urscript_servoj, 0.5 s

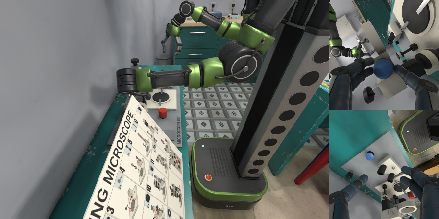R joints 14 -16 130 1 -72 -160, 423 -268 971, 11 22 -97, -88 47 0, 66, tips 0 -42 145, 12 43 147, -12 40 146. L joints 3 14 72 49 -78 -133, 534 35 941, -24 -96 -17, 58 0 -81, 38, tips 0 28 145, 12 -28 146, -12 -27 146. Torso joints 714. Base. Camera 394 696 1279, 6 -78 -62, -100 -6 -2
servoj([0.2376, -0.2796, 2.2638, 0.0201, -1.2523, -2.7968]) # right
rq_move(121) # right
set_thumb([0.000, -0.042, 0.145]) # right
set_index([0.012, 0.043, 0.147]) # right
set_middle([-0.012, 0.040, 0.146]) # right
servoj([0.0610, 0.2403, 1.2535, 0.8599, -1.3700, -2.3259]) # left
rq_move(177) # left
set_thumb([0.000, 0.028, 0.145]) # left
set_index([0.012, -0.028, 0.146]) # left
set_middle([-0.012, -0.027, 0.146]) # left
set_torso([0.714])
set_base([0.000, 0.000, 0.0000])

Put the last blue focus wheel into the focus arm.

servoj([0.1001, -0.1286, 1.8614, -0.2114, -1.0620, -2.7521]) # right
rq_move(154) # right
set_thumb([0.000, -0.034, 0.145]) # right
set_index([0.012, 0.033, 0.147]) # right
set_middle([-0.012, 0.033, 0.146]) # right
servoj([0.1028, 0.2038, 1.3591, 0.8117, -1.3895, -2.3358]) # left
rq_move(32) # left
set_thumb([0.000, 0.064, 0.145]) # left
set_index([0.012, -0.064, 0.146]) # left
set_middle([-0.012, -0.063, 0.147]) # left
set_base([0.000, 0.000, -0.0001])
